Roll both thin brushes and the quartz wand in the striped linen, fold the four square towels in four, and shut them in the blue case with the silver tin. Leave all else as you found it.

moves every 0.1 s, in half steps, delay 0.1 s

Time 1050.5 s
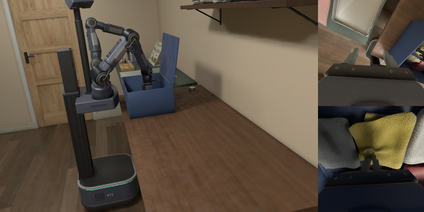C520 R470671771500600500522500402008e451544737 L433608866500600500554500416075e361523847

hold
hold
hold
R498502499500500500490
hold
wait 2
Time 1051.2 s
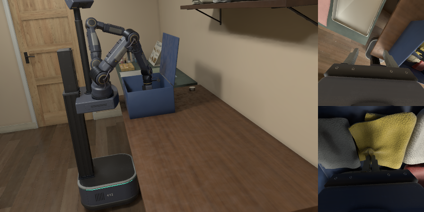C520 R470671771500600500522500402004e451544737 L433608866500600500554500416075e361523847

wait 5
R500492498
R501482496
R505472495
R506462492
R508448492
R508442492
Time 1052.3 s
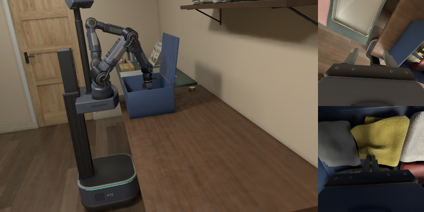C520 R471666770500600500522500402004e448541734 L433608866500600500554500416075e361523847

R510438491
R512436491
R510436491498498500500
R510434491498496500500
R508436492500492500500
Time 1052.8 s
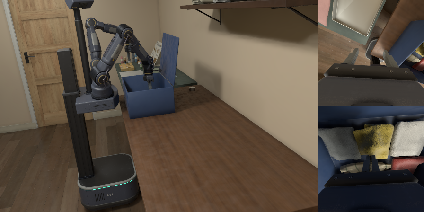C520 R474650768500600500522500403004e442534725 L433608866500600500554500416075e361523847

R508436492500488500500
R506436492500484500500
R504436493500482500500
R504436493500482500500
R504434493500480500500
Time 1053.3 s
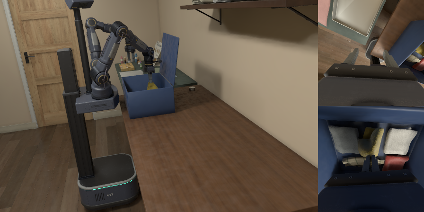C520 R476633767500600500533500406004e434530717 L433608866500600500554500416075e361523847

R504436493500480500500
R504438493500480500500
R505438495500478500500
R504440493500478498500
R502446493499478496500
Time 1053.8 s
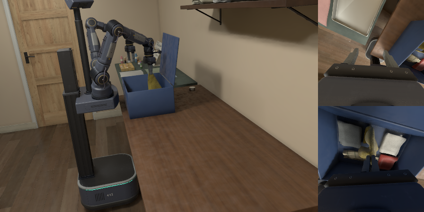C520 R478616765500600500550500413004e428527712 L433608866500600500554500416075e361523847

R499450494499478496500
R497454497499478494500
R497458497499478494500
R498460499499478494500
R497460497500478494500
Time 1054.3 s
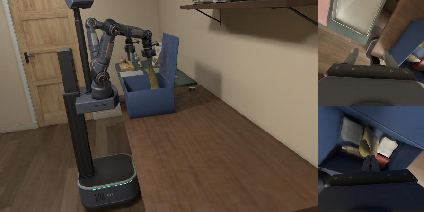C520 R478604764505600500566497425004e424525709 L433608866500600500554500416075e361523847

R497460497500478494500
R497458497499478494500
R498458499499478494500
R497460497500478494500
R497460497500478494500
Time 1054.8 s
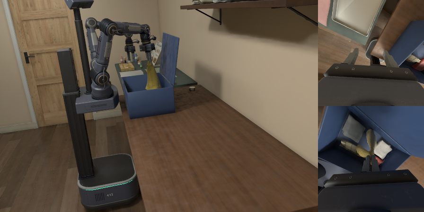C520 R478593764510600500579492439004e420524706 L433608866500600500554500416075e361523847

R497460497499480494500
R498458499498478492500
R497460497500478492500
R495458495500478492500
R492456494498480492500
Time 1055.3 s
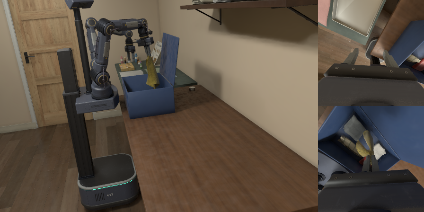C520 R477583763516599503589487456004e416523703 L433608866500600500554500416075e362523847

R490454494496480491500
R490452494496480491500
R488450495495480489500
R488450495497480488500
R488450493497482488500
